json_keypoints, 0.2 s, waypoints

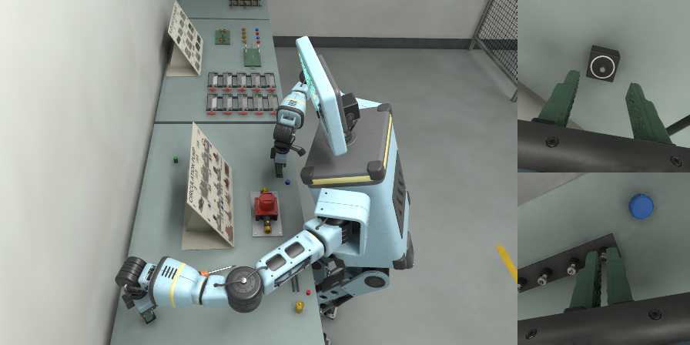R 326 -196 30, 0 0 -100, -20 98 0, 8. L 551 573 65, -1 0 -100, -82 57 0, 50. Base. Camera 88 1047 1260, 18 -69 -70, -95 -30 4
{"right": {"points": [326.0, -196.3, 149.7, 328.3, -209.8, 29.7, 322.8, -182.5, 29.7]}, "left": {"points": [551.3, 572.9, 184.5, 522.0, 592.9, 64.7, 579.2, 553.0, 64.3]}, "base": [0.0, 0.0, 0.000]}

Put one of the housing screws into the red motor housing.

{"right": {"points": [325.9, -194.1, 184.7, 328.7, -206.0, 64.7, 322.2, -181.8, 64.7]}, "base": [-0.1, 0.0, 0.000]}
